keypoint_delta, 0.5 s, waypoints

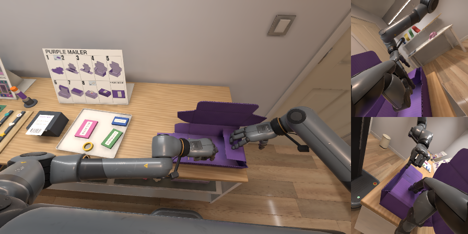R 302 584 277, -2 100 1, -100 -2 9, 96, tips 17 -13 122, 29 102 125, 6 108 124, -18 107 121. L 140 578 226, 44 90 7, -88 45 -14, 0, tips 23 -44 80, 24 -48 124, 6 -44 75, -13 -40 67. Base. Camera 1504, 0 81 59, 100 0 0

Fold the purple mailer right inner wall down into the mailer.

R500503501501498498510503497t500500500i501504498m500502501r500500500 L510533469497501504496502506t500500500i500501500m500500500r500500500 B500500500
